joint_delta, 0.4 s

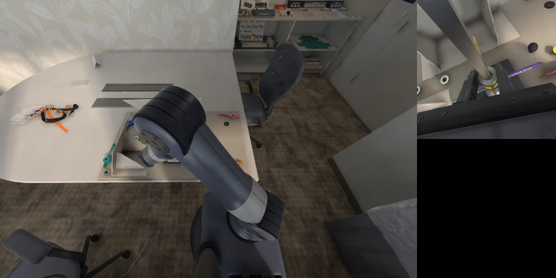R joints -63 47 97 -76 49 -49, 422 347 160, 76 -12 -64, -15 -99 1, 32. Torso joints 505. Base. Head 0 56. Camera 11 155 778, 56 0 -83, 0 -100 0

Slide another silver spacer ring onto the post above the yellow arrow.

R500501499500500500516
